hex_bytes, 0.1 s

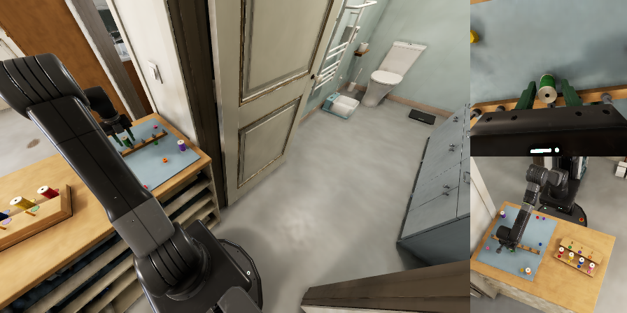R -528 535 581, 0 100 0, 74 0 67, 46. Base. Head -45 48. Camera 576, 0 75 67, 100 0 0

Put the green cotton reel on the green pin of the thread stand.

7FF7FB7FE8087F7801F16800800800800800
